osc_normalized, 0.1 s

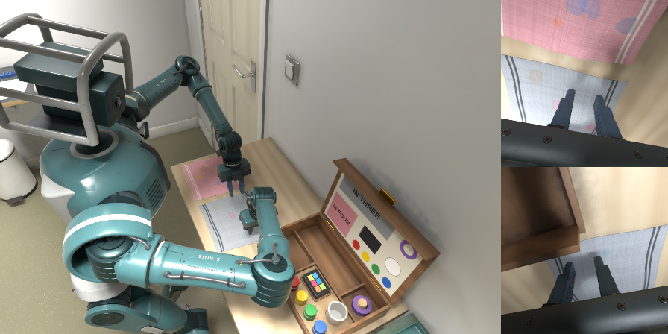R 402 -24 44, -3 20 -98, -99 -12 1, 30. L 381 153 44, 2 -21 -98, 99 12 0, 30. Base. Camera 212 -627 944, 20 69 -70, 96 -27 0

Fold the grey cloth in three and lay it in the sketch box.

[0.000, -0.001, -0.048, 0.000, 0.000, 0.000, 0.45, 0.002, -0.004, -0.052, 0.000, 0.000, 0.000, 0.46, 0.000, 0.000, 0.000]
